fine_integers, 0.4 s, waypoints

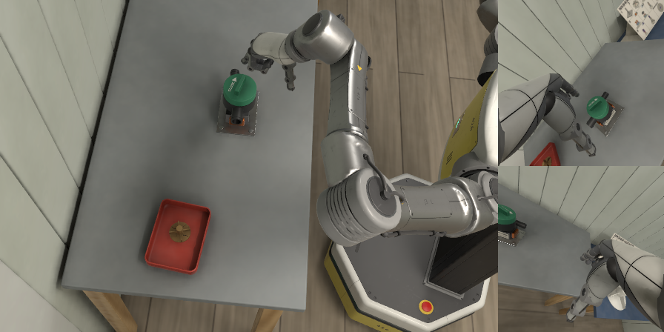R 533 -226 235, 0 0 -100, 100 0 0, 104, tips 9 -10 133, 25 112 135, 7 113 135, -11 113 131. L 595 111 238, 0 0 -100, -99 12 0, 72, tips 9 10 133, 16 -110 135, 7 -47 80, -11 -44 71. Base. Camera 404 839 1245, 12 -44 -89, -92 -38 6
53331,-22554,23459,-22206,-22212,28,10370,877,-990,13310,2490,11225,13492,653,11268,13534,-1139,11308,13135,59451,11139,23823,-20784,23518,29,7250,874,1012,13299,1588,-11049,13476,662,-4667,8019,-1082,-4364,7095,0,0,0

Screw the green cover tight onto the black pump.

done
